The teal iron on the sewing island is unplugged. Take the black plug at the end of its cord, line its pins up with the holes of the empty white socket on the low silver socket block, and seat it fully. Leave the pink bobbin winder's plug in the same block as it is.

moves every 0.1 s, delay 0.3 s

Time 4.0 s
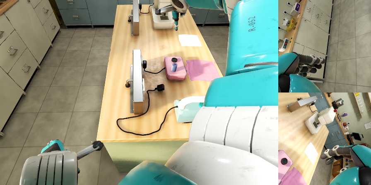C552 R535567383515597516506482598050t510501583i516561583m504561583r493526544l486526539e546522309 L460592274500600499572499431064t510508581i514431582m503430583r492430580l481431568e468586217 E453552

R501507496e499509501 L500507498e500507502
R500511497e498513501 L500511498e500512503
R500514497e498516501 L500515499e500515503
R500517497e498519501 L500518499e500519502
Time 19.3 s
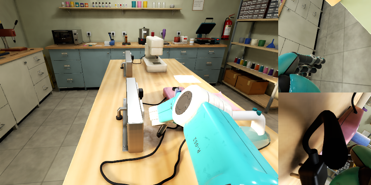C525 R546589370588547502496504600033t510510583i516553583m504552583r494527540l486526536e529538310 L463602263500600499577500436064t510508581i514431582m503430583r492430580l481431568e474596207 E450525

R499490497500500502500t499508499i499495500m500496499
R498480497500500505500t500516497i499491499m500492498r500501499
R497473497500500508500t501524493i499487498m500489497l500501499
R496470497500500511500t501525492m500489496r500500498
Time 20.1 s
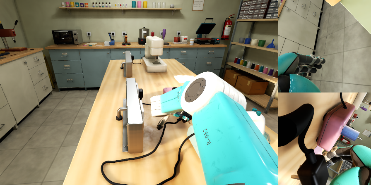C525 R544578370580559501496504600031t510511582i516552583m505552583r494527539l486527535e537529308 L463602263500600499577499436064t510508581i514431582m503430583r492430580l481431568e474596207 E450525

R493491497500499518500
R493492497500499518500
R493493497500500519500
R493494497500500519500
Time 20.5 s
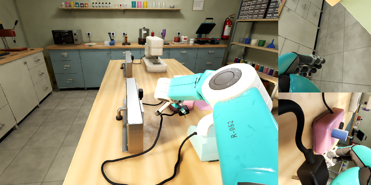C525 R540572370559580502493502600031t510511582i516552583m504551583r494527538l486527534e544527305 L463602263500600499577499436064t510508581i514431582m503430583r492430580l481431568e474596207 E450525

R493495497500499518500
R493496497500499518500
R494497496500500519500
R494498496500500519500
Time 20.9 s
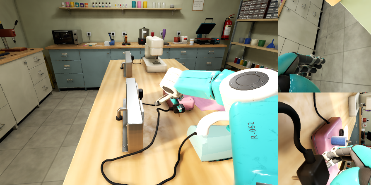C525 R537571370538592502493501600031t510511582i516552583m504551583r494527538l486527534e549530303 L463602263500600499577499436064t510508581i514431582m503430583r492430580l481431568e474596207 E450525

R493498496500499518500
R494498497500499518500
R494499497500500519500
R493499496500500519500
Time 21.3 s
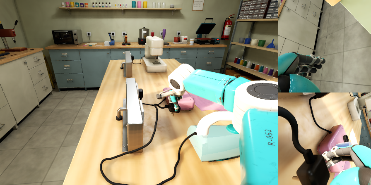C525 R532570370509600502492499600031t510511582i516552583m504551583r494527538l486527534e554535302 L463602263500600499577499436064t510508581i514431582m503430583r492430580l481431568e474596207 E450525

R492499496500499518500
R492500496500499518500
R493501496500499518500
R492501495500500519500
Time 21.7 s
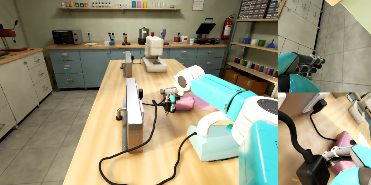C525 R529570370484599502492497600031t510511582i516552583m504551583r494527538l486527534e556543301 L463602263500600499577499436064t510508581i514431582m503430583r492430580l481431568e474596207 E450525

R491502495500500519500
R491502496500499518500
R491502497500499516500
R491503496500500515500
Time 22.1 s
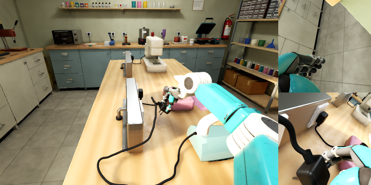C525 R524571369455589501492495600031t510511582i516552583m504551583r494527538l486527534e556552300 L463602263500600499577499436064t510508581i514431582m503430583r492430580l481431568e474596207 E450525

R492504496500500512500
R493504496500499510500
R493503497500499508500
R494503497500500506500
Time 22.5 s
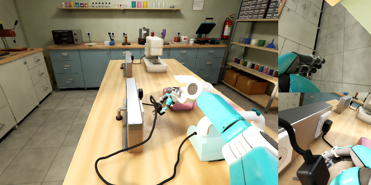C525 R520572369437578501493493600031t509511582i516552583m504551583r494527538l486527534e554558300 L463602263500600499577499436064t510508581i514431582m503430583r492430580l481431568e474596207 E450525

R495504497500500504500
R496503496500500503500
R498501497
hold
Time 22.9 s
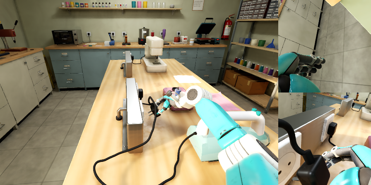C525 R517574369430572500493493599031t509511582i516551583m504551583r494527538l486527534e553561299 L463602263500600499577499436064t510508581i514431582m503430583r492430580l481431568e474596207 E450525

Rt504525492i498486497m500488497r499501499l500501499
hold
R499499497500500501500
R497499497499500503500
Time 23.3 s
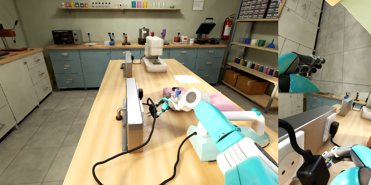C525 R516575369429571500493493599031t509511582i516552583m504551583r494528537l486527534e553561299 L463602263500600499577499436064t510508581i514431582m503430583r492430580l481431568e474596207 E450525

R495499497498501506500
R495499496498501507500
R495499496498501506500
hold
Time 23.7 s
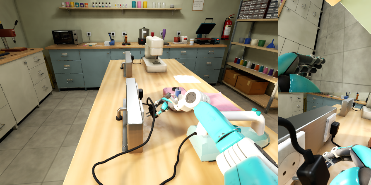C525 R515575369426567500494494600031t510511582i516552583m504551583r493528537l485528533e552562299 L463602263500600499577499436064t510508581i514431582m503430583r492430580l481431568e474596207 E450525

hold
hold
R498499498501500500500
R496499497
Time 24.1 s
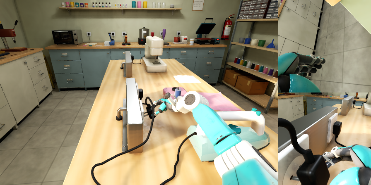C525 R514575368423563499495495600031t510511582i516552583m504551583r493528537l485528533e552563299 L463602263500600499577499436064t510508581i514431582m503430583r492430580l481431568e474596207 E450525

R496501497501500499500
R498502498501500498500
R499503498501500498500
R499504497500500498500
